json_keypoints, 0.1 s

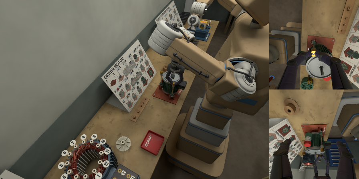R 312 -117 181, 5 54 -84, -100 9 0, 126, tips 0 -75 146, 0 74 147. L 281 109 170, 0 0 -100, 99 16 0, 4, tips 0 9 146, 0 -12 145. Base. Camera 124 745 862, 38 -54 -76, -87 -48 -9
{"right": {"points": [306.5, -181.9, 281.7, 384.8, -123.5, 180.7, 239.3, -110.2, 181.3], "thumb": [0.0, -74.8, 145.8], "index": [0.0, 74.1, 146.7]}, "left": {"points": [280.8, 109.6, 290.1, 292.8, 111.0, 170.1, 268.9, 107.2, 170.1], "thumb": [0.0, 8.8, 145.9], "index": [0.0, -12.1, 145.4]}, "base": [0.0, 0.0, 0.000]}

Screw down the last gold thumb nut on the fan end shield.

{"right": {"points": [306.3, -181.8, 281.6, 384.4, -123.3, 180.6, 239.4, -110.1, 181.2], "thumb": [0.0, -74.7, 145.8], "index": [0.0, 73.6, 146.8]}, "left": {"points": [279.4, 109.4, 288.9, 289.2, 108.0, 168.9, 269.3, 110.2, 168.9], "thumb": [0.0, -11.3, 135.5], "index": [0.0, 13.8, 131.9]}, "base": [0.0, -0.1, 0.000]}
